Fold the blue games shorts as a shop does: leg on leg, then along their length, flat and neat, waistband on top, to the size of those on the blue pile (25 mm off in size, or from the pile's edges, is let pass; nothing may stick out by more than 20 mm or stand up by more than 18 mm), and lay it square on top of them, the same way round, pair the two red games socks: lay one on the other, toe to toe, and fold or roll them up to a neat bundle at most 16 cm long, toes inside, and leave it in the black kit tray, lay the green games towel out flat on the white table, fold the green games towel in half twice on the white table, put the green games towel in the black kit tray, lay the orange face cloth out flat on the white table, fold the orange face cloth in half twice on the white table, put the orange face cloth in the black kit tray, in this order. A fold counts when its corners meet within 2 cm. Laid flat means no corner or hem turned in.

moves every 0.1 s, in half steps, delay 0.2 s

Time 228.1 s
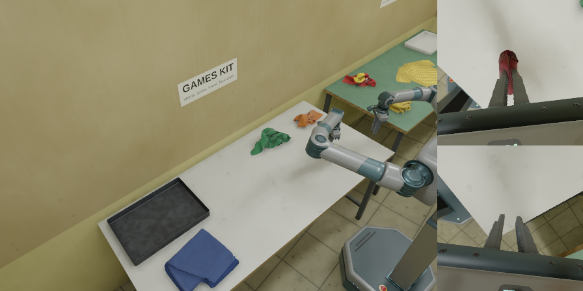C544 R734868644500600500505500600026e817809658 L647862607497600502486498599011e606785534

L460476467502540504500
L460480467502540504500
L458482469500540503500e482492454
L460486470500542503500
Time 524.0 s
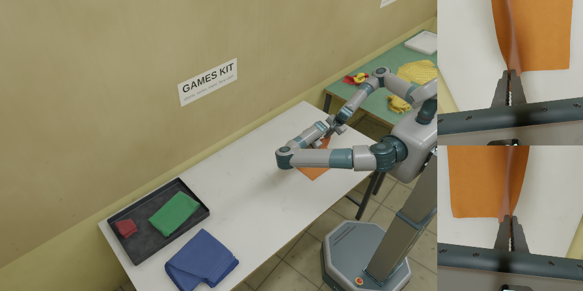C544 R656870638480594529447465577005e732780669 L612870608481594529553534422005e567798527

R519524474511500508500 L519524474511500508500
R519526474511500508500 L519526474511500508500
R518526476511500508500 L519528474511500508500
R518526476511498508500e488536489 L520526477511500508500
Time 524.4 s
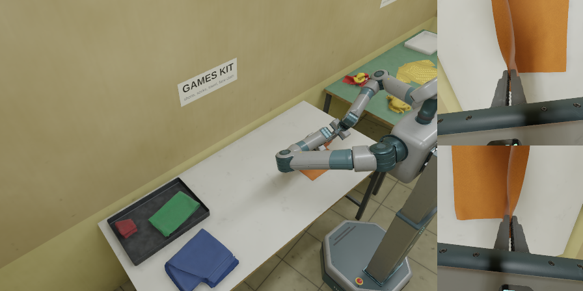C544 R659874634476591535449458575005e731786668 L615874604476591535551542425005e568802525

R520528477511500508500e487536488 L521526476511498508500
R521526476511500508500 L521526476512498507500
R519526474511500508500 L521528476512500507500
R519528474512500507500 L519528474511500508500
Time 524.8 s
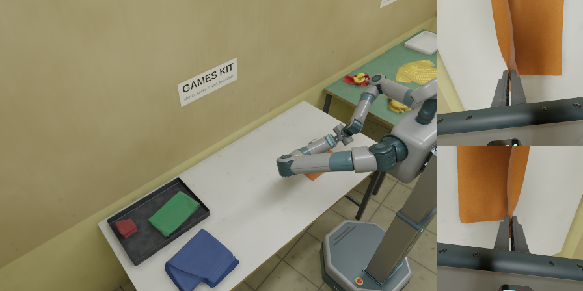C544 R662879630471587540451451572005e729792666 L618879600472587541549549428005e570809523

R519530474512500507500 L521528476511500508500
R521532476512500507500 L521530476511500508500
R521532476511500508500 L520530477511500508500
R521530476511500508500 L521532476511500508500
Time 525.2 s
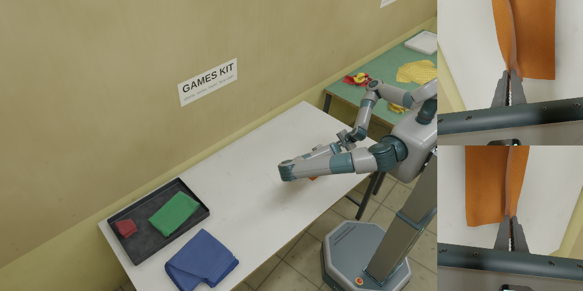C544 R665883627468583545453445569005e727798664 L621883597469584545547555431005e572814521

R519530474511500508500 L521532476511500508500
R519530474511500508500 L519530474513500510500
R518530476513500510500 L519530474513500510500e518536486
R520530477511500508500 L521528476511500508500
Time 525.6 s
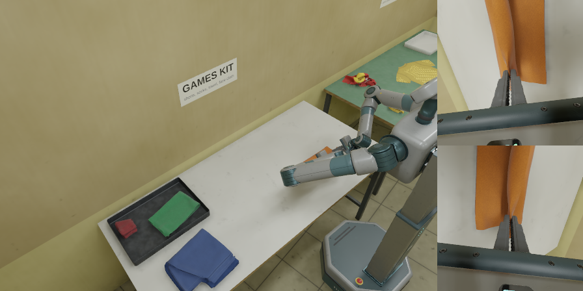C544 R668889623465579551455438565005e726807660 L624889593465579551544561435005e575821518

R520528477511500508500 L520526477510500507500
R517524480510500507500 L517524480508500506500
R515516484e490524483 L512518484506500505500
R508510489505500504500 L508512489506500505500
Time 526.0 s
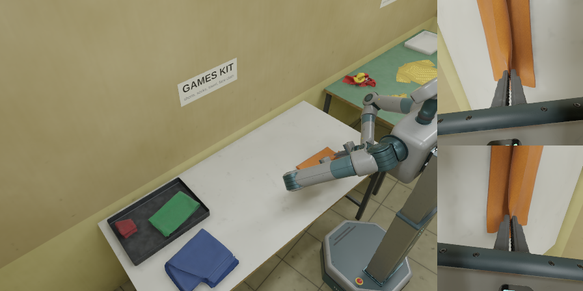C544 R670894619461573556459432561005e725816655 L627894589462574556541568439005e578828515

R505504494
hold
hold
hold
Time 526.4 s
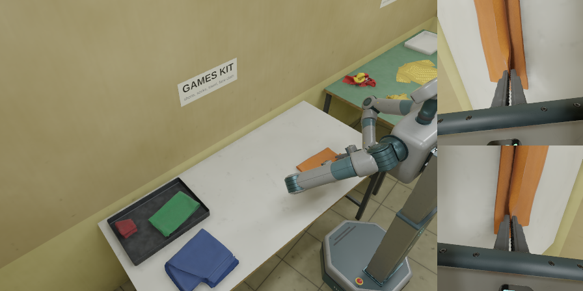C544 R672896617459571558460429558005e723820653 L629897587460571558540571442005e580831514

R502496501500500500525 L503496500500500500525
R502494501 L502492501
R500492503 L500490503
R500490500 L499488502
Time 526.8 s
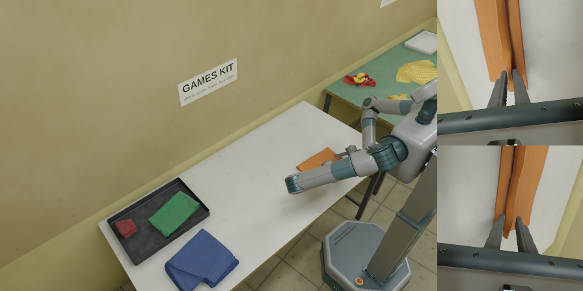C544 R672896617459571558460429558030e723819653 L629897587460571558540571442028e580831514

R500488500 L500488500
R502486497 L501486498
R505484496 L504484495
R508482493 L508482493
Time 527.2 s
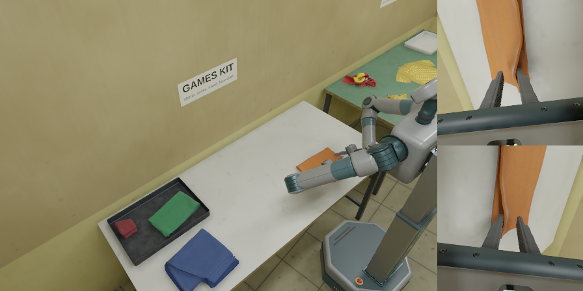C544 R672895617459571558460429558030e723818653 L628895587460571558540571442030e580831514

R510480490 L510480490
R511480486 L512478487
R512476484 L512476484
R514476481 L514474481
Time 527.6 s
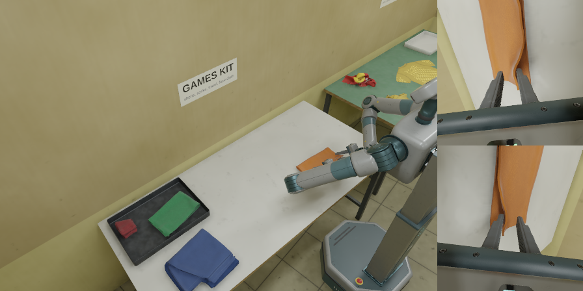C544 R673892616459571558460429558030e723818653 L630892586460571558540571442030e580830514

R516472479 L516472479e499498504
R517474478 L517474478
R512480484 L512480484
hold
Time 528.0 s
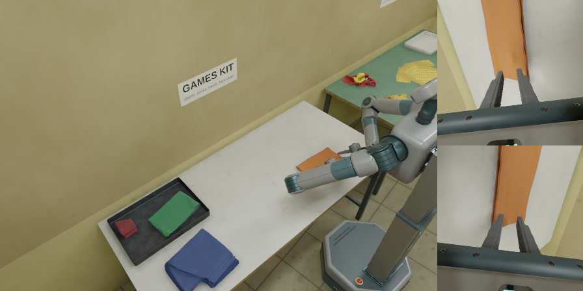C544 R675888613459571558460429558030e722819653 L631888583460571558540571442030e580831514

hold
hold
R503498500
hold
hold
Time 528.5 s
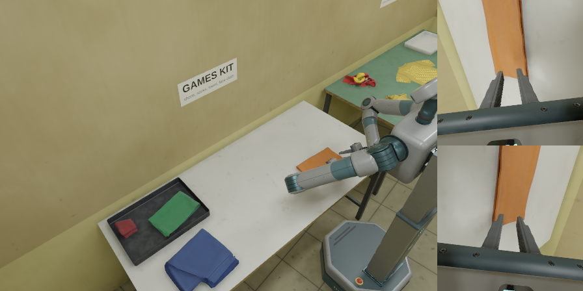C544 R676886611459571558460429558030e721819652 L632886581460571558540571442030e580831514

R498498499500502500516 L498496496500498497520
R494496498497504500500 L490496493500496497500
R488494496494510501500 L475492487499492494500
R481492496492516501500e489500494 L463490483497488490500
R473490493489522502500 L451486476497484488500
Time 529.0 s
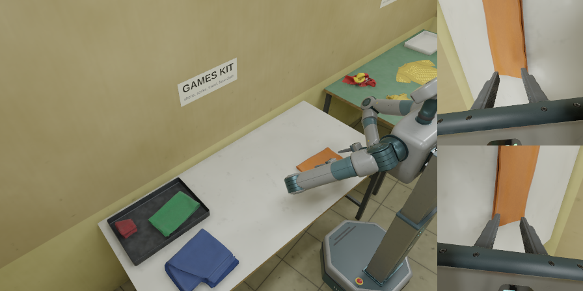C544 R675886611460571558461430559046e721820652 L631886581460571558541570442050e580830513

R466490492488526503500 L443486473495482486500
R464490491486528502500 L440484470495482486500e463446445
R463490490486528502500 L440484470495482486500e463444445
R463488490486528502500e471498486 L443484470495482486500e466444445
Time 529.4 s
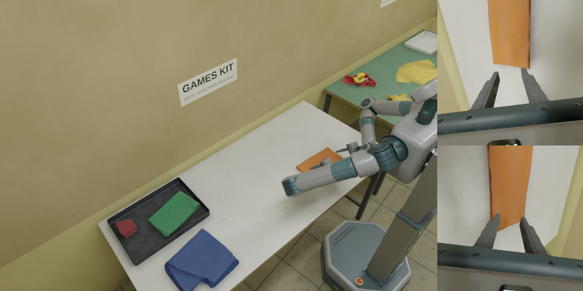C544 R670885610467574558470433568046e719820650 L623884577460575552551566445050e575825506

R461490489488528503500e460484487 L445486469496480485500e472446444
R460490490488528503500e451470489 L446484472496480485500
R460492487486528502500e451466489 L449486472496480485500
R460494487485530504500e453466490 L451486471495480486500
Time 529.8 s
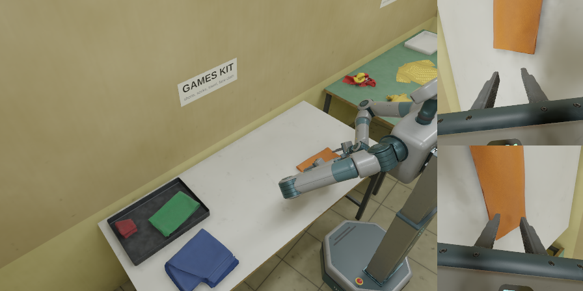C544 R662883609477579556485440578046e712820647 L611882571462581545564558450050e568814494

R458496486483532502500e454466488 L455486474495480486500
R456496485482536504500e457468488 L457486473494480485500
R456496482480536503500e456468485 L457488473494482485500
R454496481480538503500e458466486 L457488473496482485500
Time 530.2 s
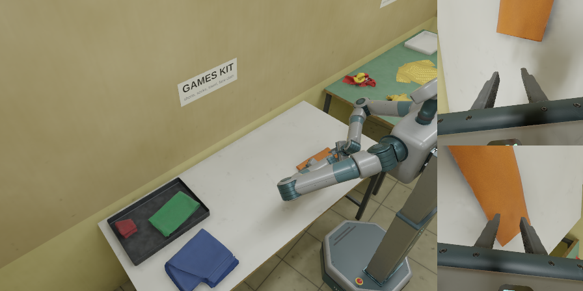C544 R656883607485583553498446584046e706816645 L604880567464584539573552456050e566808488

R453496480480536503500e459466485 L459488472496482485500
R450496480482536504500e459464485 L459486475496480485500
R451496479482536504500e460464483 L461486476495480486500
R453498480482538504500e464464485 L463488475495480486500
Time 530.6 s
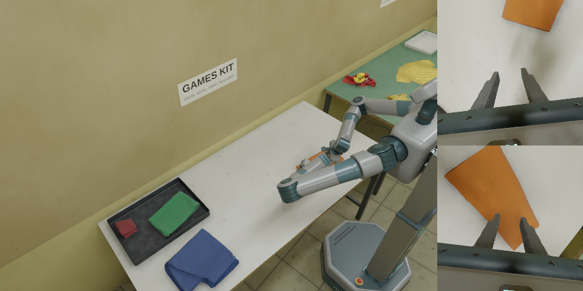C544 R646882603495589545521457588046e697809642 L595878562468589532583543464050e564798478

R453496480480538503500e466468485 L463486475495480486500
R454498478480538503500e473484483 L463488475494480485500
R454498478482536504500e482500481 L463488475495482484500
R456500479484532505500e486510479 L465488477496482485500
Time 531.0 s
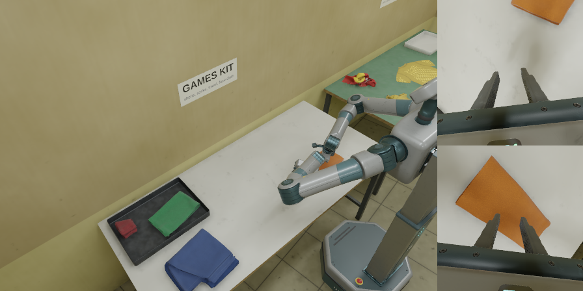C544 R639882600502593537538465586046e692804640 L589877559472592527589536472050e564794473

R457500481485530504500 L468488476496480485500
R459500482485528504500 L470488477495480486500
R459502482485528504500 L470488477495480486500
R462504481488526503500 L471490479495482486500
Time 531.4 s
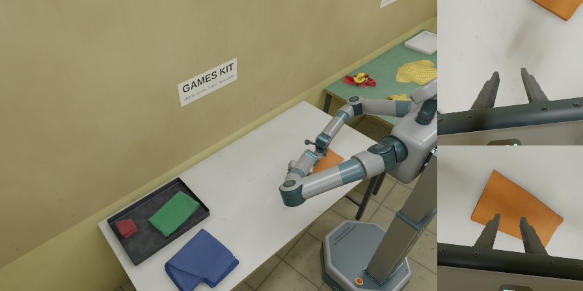C544 R631882597507596527555474579046e689805636 L583875555478595521595526481050e564788467

R460506483488526503500 L474490478495482486500
R462506481488526503500 L476490479496480485500
R462506481488526503500 L477490480496480485500
R468506483488526503500 L479490482495482486500
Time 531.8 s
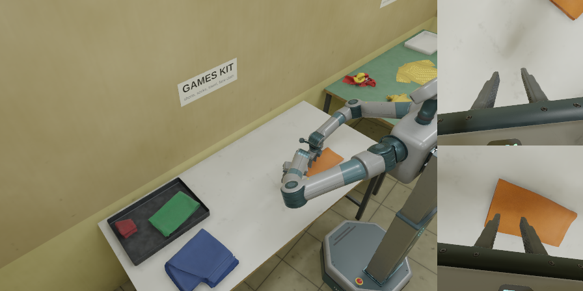C544 R624883594509598518568481571046e686807632 L578874551483597516598518491050e565785463

R471504486489522504500 L483490482494484488500
R478504489490516503500 L490492487496488492500
R486502492493512502500 L494494491498492493500
hold
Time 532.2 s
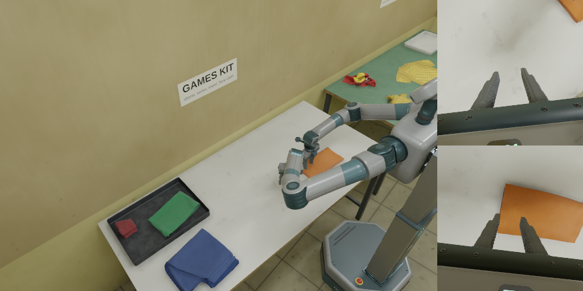C544 R617885591510599509578487561046e684810628 L574872548491599512600509502050e566782460

hold
L501498498
hold
hold
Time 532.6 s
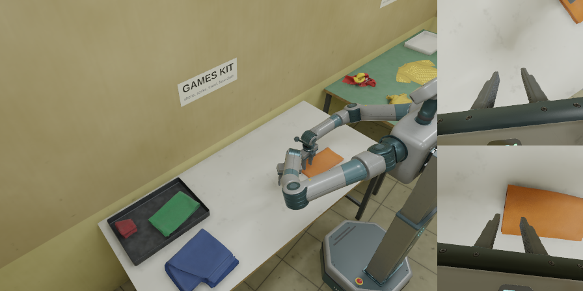C544 R616885591509599507580488559046e684811627 L573872547492599511600507504050e566782459

L503498500
hold
hold
L504498501
hold
hold
L504496501
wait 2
L503498500
R503502500
R503506500
R503518500
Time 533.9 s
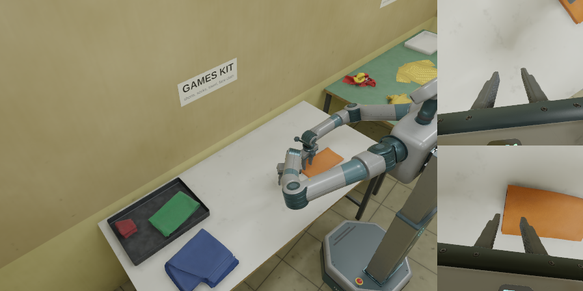C544 R616885591509599507580488559046e684811627 L573872548492599511600508504050e566782459

R502532501
R503544502e500516487
R503550502
R503552502
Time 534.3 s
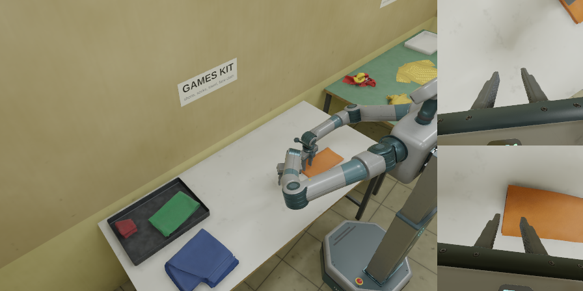C544 R616888591509599507580488559046e684812627 L573872548492599511600508504050e566782459

R503550502
R502544501
R503532500
R503520500
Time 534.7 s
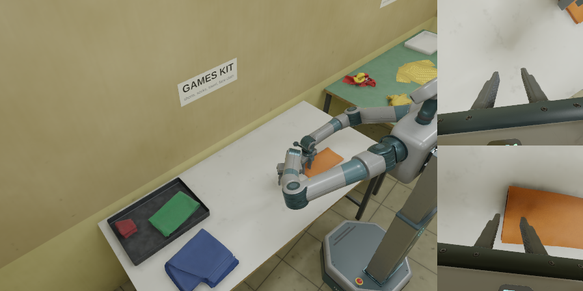C544 R616898591510599507580488559046e685817624 L573872547492599511600508504050e566782459

hold
hold
hold
R504500501500500500497
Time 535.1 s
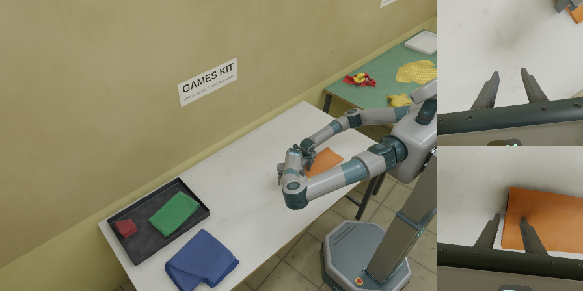C544 R616901591509599507580488559046e685818623 L573872547492599511600508504050e566782459

R506502502500500500496
R506502502
R508502503500500500497
hold
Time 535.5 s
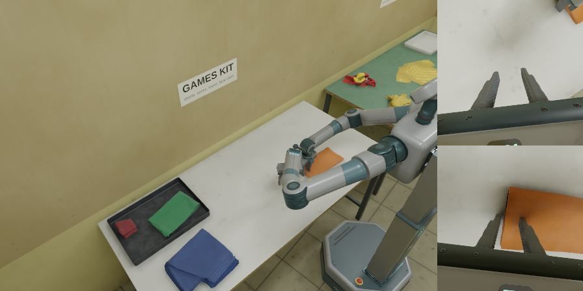C544 R616902592510599507580488559042e685818623 L573872547492599511600507504050e566782459

R509502504500500500497
R509502504
R509502504499500502497
R509502504
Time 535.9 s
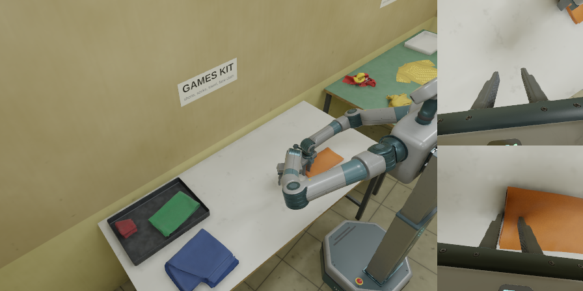C544 R617902592510599507580488559036e686818624 L573872547492599511600508504050e566782459

R509502504500500500497
R509502504
R508502506500500500497
R508502506
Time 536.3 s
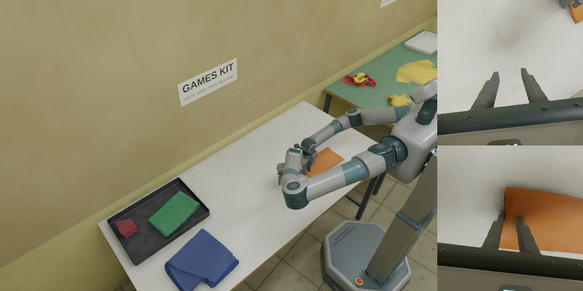C544 R618902593510599507580488559029e687818625 L573872547492599511600508504050e566782459

R508502506500500500497
R509502504
R509502504502500501497
R509502504
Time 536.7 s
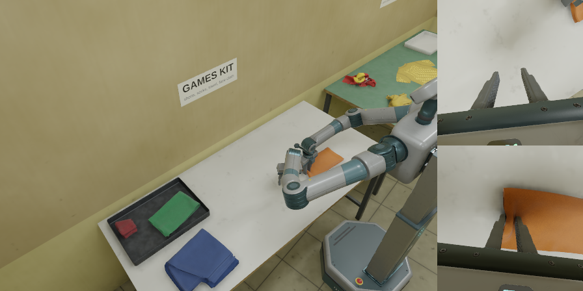C544 R619901593510599507580488559023e687819625 L573872547492599511600508504050e566782459

R509502504499500502497
R509502504
R509502504500500500497
hold
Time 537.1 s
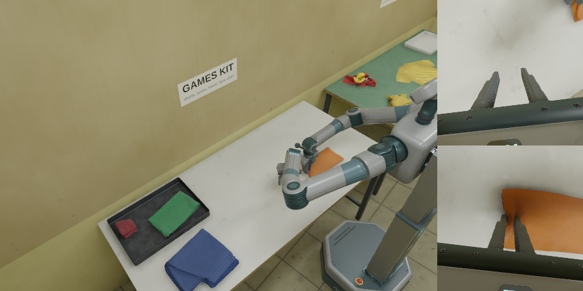C544 R619901594509599507580488559017e688819626 L573872547492599511600507504050e566782459

R505502504500500500497
hold
hold
R506494502499502502496
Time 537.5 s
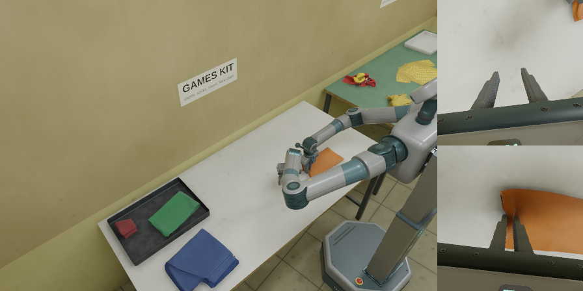C544 R620901594509599507579488560014e689819627 L573872547492599511600508504050e566782459

R508482503
R511464506496500505500e510484527
R514446508495500506500e517476538
R519438512493500510500e525476546
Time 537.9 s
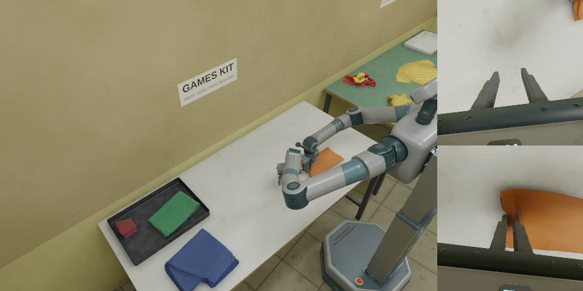C544 R620900594509599507580489559013e689819628 L573872548492599511600507504050e566782459

R522440514493500510500e533478549
R525444516492500511500
R525448516492500511500
R530454517490502510500
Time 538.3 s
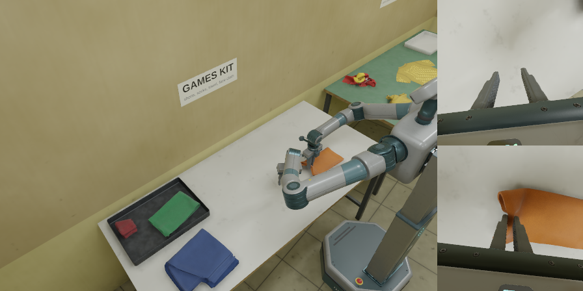C544 R623890596503600503580496560013e694815635 L573872548492599511600507504050e566782459

R530460517490502510500
R531464518490500510500
R531466518492500511500
R530468520492500511500
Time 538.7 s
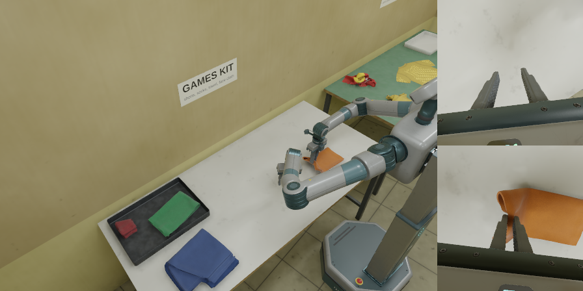C544 R628883599497600498581504559013e702813644 L573872548492599511600507504050e566782459

R532468521492500511500
R534470521492500511500
R536470522492500511500
R536472522492500511500
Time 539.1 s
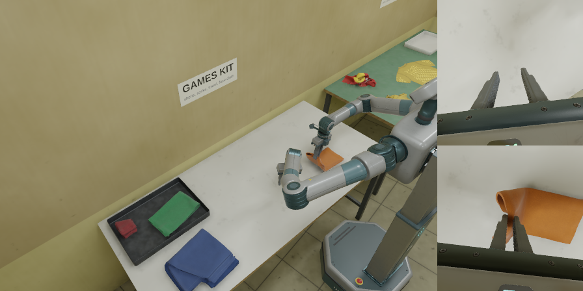C544 R632878603490599493580512559013e711812650 L573872548492599511600507504050e566782459

R536472522492500511500
R536476522492500511500
R536480522492502511500
R534484521490502510500
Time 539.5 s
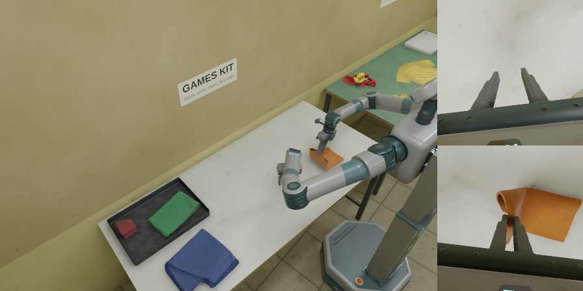C544 R639873607482598488579521558013e724812657 L573872548492599511600507504050e566782459

R533490519490500510500
R530496520492500511500
R527500517492500511500e559504514
R527508517492500511500
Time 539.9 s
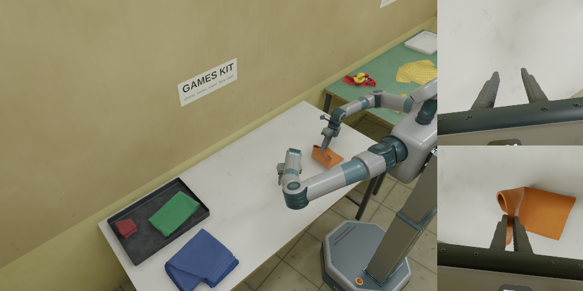C544 R644871610476596483577529556013e735813661 L573872548492599511600507504050e566782459

R526514515492500511500
R526518515492500511500
R525520516492500511500
R524524515492502511500
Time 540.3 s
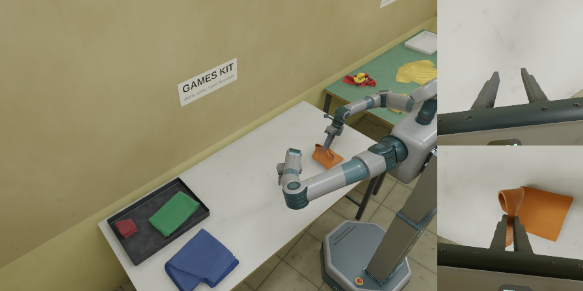C544 R648873613470593479575537555013e746815662 L573872547492599511600507504050e566782459

R524524515492502511500
R525526513493500512500
R525524516493500512500
R525526513490500513500
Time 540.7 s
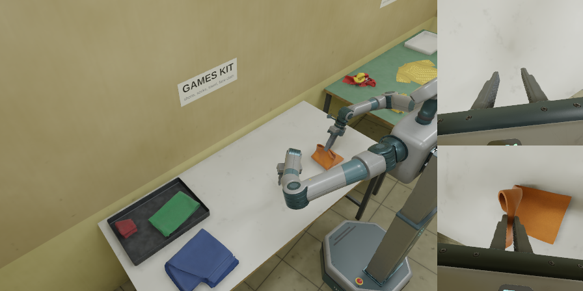C544 R651877616465590475573543552013e754818662 L573872548492599511600507504050e566782459

R524524515490502513500
R525528516492502511500
R525528516493500512500
R525530516493500512500
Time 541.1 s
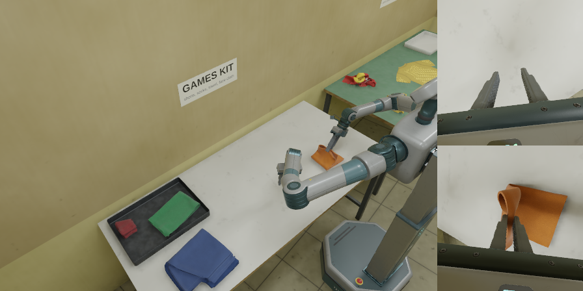C544 R656882618458586470570552550013e766821660 L573872548492599511600507504050e566782459

R525530513492500511500
R524528515492502511500
R525526516492502511500
R525524516493500512500
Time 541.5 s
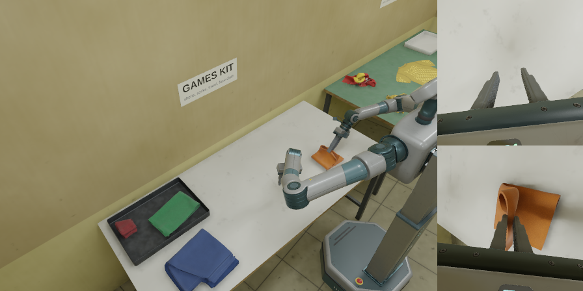C544 R659886621453582467567558548013e773823659 L573872547492599511600507504050e566782459

R526522515493500512500
R524520515493500512500
R524518515492502511500
R522514514492500511500
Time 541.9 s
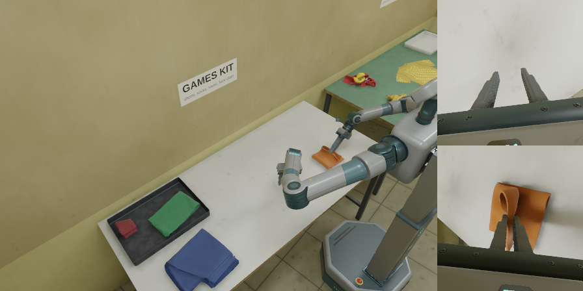C544 R663891623448577463563564545013e781824657 L573872548492599511600507504050e566782459

R522512511493500510500
R516508509494500508500
R512506507
hold
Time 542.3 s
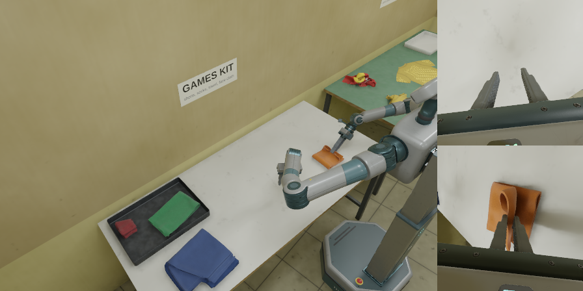C544 R667894626443571460558570541013e788825654 L573872548492599511600508504050e566782459

hold
hold
R501496498500500500523
hold
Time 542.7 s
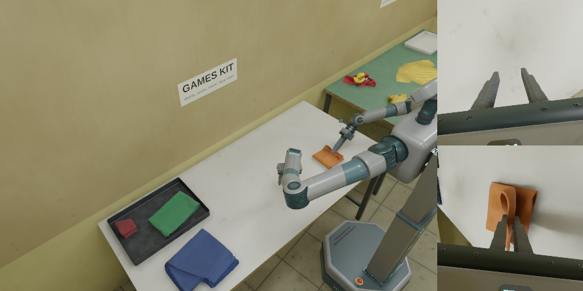C544 R667894626442570459558571540013e789825654 L573872548492599511600508504050e566782459

R500492497
R500492497
R501490498
R503488500
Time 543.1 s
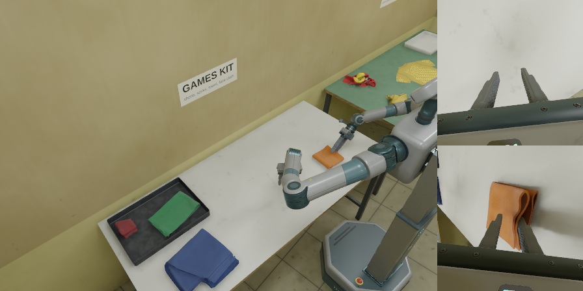C544 R667894626442571459558571540036e789825654 L573872548492599511600508504050e566782459

R504486501
R506484502
R509482504e507484508
R512480507
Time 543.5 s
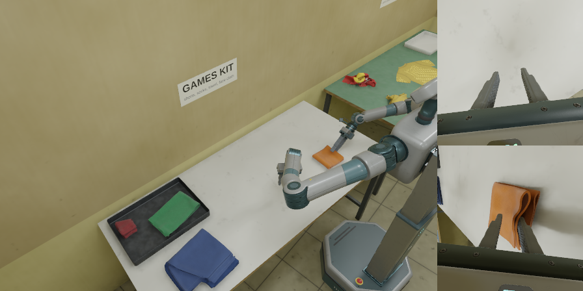C544 R667892626442571459558571541036e789825654 L573872548492599511600508504050e566782459

R517476510
R520474510
R522472514
R525470516
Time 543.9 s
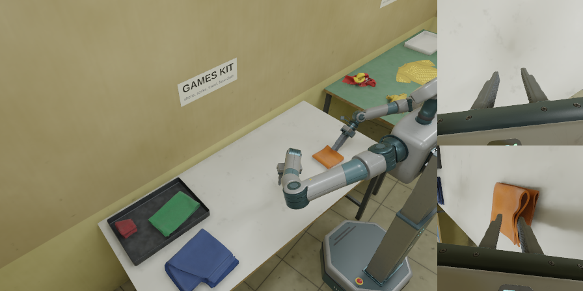C544 R669888628442571459558571541036e792821656 L573872548492599511600508504050e566782459

R527468517
R528468516
R522476511
hold
